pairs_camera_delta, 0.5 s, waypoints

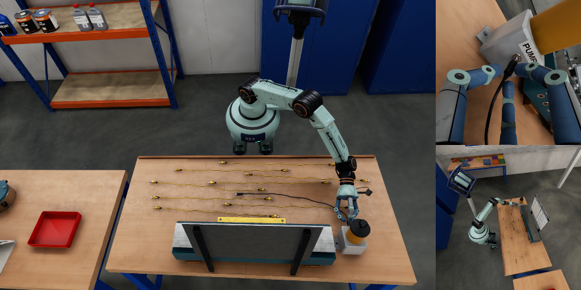R 573 325 1282, -11 93 -34, -92 -22 -32, 21, tips 0 -18 146, 16 9 146, -16 9 146. Base. Camera 1310, -10 -62 -78

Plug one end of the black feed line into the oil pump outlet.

position x=-1 y=+1 z=+0 rotation rx=-1.0 ry=-0.8 rz=-0.5 grip=-13 thumb thumb_x=+0 thumb_y=+6 thumb_z=-1 index index_x=-5 index_y=-3 index_z=-1 middle middle_x=+5 middle_y=-3 middle_z=-1 | base forward=+0 left=+0 turn_left=+0.0
